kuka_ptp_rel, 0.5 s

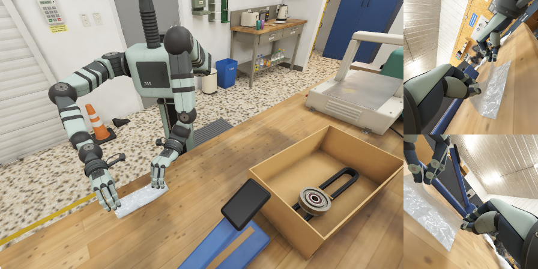R joints 88 18 62 71 -17 10 -81, 681 50 46, 50 47 -73, 53 50 68, 0, tips 12 30 106, 17 42 106, 4 42 107, -10 39 103. L joints 126 -4 -4 113 -25 63 -20, 602 141 45, 63 -12 -77, -75 16 -64, 0, tips 14 -31 106, 19 -43 106, 3 -41 106, -10 -38 102. Torso joints 696. Camera 933 357 522, -77 -14 -62, -14 99 -5

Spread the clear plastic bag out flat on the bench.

R: PTP_REL {A1 -1.16, A2 2.77, A3 -1.09, A4 9.09, A5 -2.83, A6 10.93, A7 -3.18}
R: GRIP(0.2)
L: PTP_REL {A1 -8.87, A2 -13.61, A3 -20.20, A4 -1.26, A5 -28.87, A6 7.12, A7 -5.65}
SET_torso({t1 -0.8})
